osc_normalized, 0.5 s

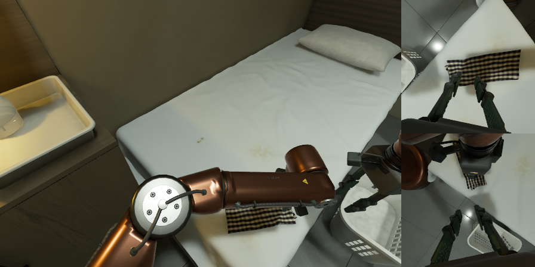R 645 -393 761, -1 3 -100, 99 11 0, 38. L 687 -257 604, 1 -5 -100, 25 97 -4, 38. Camera 406 2 1292, 66 2 -75, 3 -100 0

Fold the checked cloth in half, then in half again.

[0.036, 0.161, -0.231, 0.010, 0.003, 0.026, 0.45, -0.119, 0.284, 0.084, 0.032, -0.013, -0.536, 0.45]
